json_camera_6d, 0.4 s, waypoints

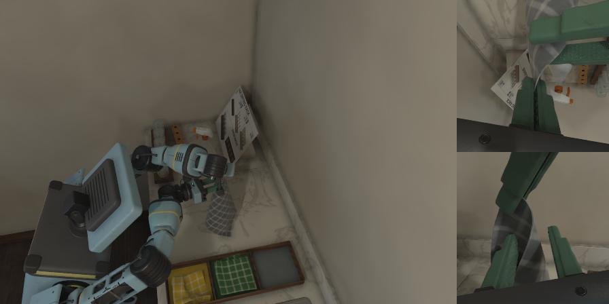R -37 121 1353, 92 -23 32, 40 52 -76, 35. L -25 73 1341, 9 12 99, -99 -12 10, 2. Base. Camera 1396, 1 -70 -71
{"right": {"position": [-0.037, 0.121, 1.353], "rotation": [-0.010, -0.820, -0.572, 0.395, 0.522, -0.756], "gripper": 0.035}, "left": {"position": [-0.025, 0.073, 1.341], "rotation": [-0.128, 0.985, -0.113, -0.988, -0.116, 0.104], "gripper": 0.002}, "base": [0.000, 0.000, 0.000]}

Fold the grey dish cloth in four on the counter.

{"right": {"position": [-0.039, 0.120, 1.355], "rotation": [-0.010, -0.820, -0.572, 0.395, 0.522, -0.756], "gripper": 0.031}, "left": {"position": [-0.025, 0.074, 1.341], "rotation": [-0.129, 0.985, -0.113, -0.988, -0.118, 0.105], "gripper": 0.000}, "base": [0.000, 0.000, 0.000]}
